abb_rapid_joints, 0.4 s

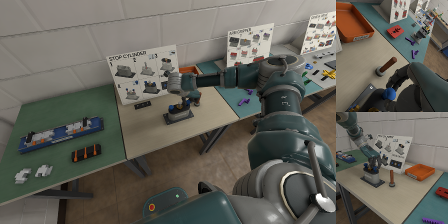R joints 85 51 -109 104 55 -95 137, 512 -291 119, 0 0 -100, 20 -98 0, 19, tips 12 29 124, 23 63 125, 7 63 125, -10 43 56, -22 42 51. Torso joints 811. Base. Head -20 55. Camera 120 -29 672, 54 -20 -82, -34 -94 0
MoveAbsJ [84.8,51.5,-108.7,103.7,54.5,-95.1,136.7], vmax, fine, tool0;
g_MoveTo 18.6;
Set_thumb [12.2,29.3,123.9];
Set_index [23.4,62.5,124.8];
Set_middle [6.5,63.3,124.7];
Set_ring [-10.1,43.2,55.9];
Set_little [-21.7,41.7,51.0];
Set_torso [811.4];
Set_base [0.0,0.0,0.0];
Set_head [-20.1,54.9];

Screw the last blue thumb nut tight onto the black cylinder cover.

MoveAbsJ [80.7,43.3,-100.9,85.0,74.7,-108.3,163.8], vmax, fine, tool0;
g_MoveTo 4.0;
Set_thumb [19.2,47.4,118.9];
Set_index [22.5,56.9,123.1];
Set_middle [5.5,55.4,122.7];
Set_ring [-10.2,43.5,55.6];
Set_little [-21.1,40.9,51.7];
Set_torso [809.4];
